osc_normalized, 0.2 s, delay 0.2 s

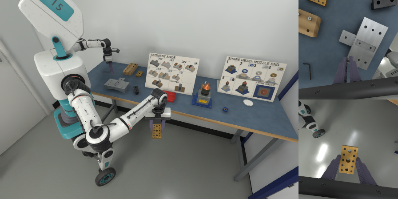R 327 -536 100, 0 0 -100, 77 -64 0, 50. L 405 179 118, 1 0 -100, -43 -90 -1, 9. Base. Camera -8 -899 779, 45 59 -67, 79 -61 0

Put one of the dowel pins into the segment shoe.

[0.000, 0.000, 0.000, 0.000, 0.000, 0.000, 0.38, -0.007, -0.001, -0.005, -0.007, 0.006, 0.000, 1.00, 0.000, 0.000, 0.000]
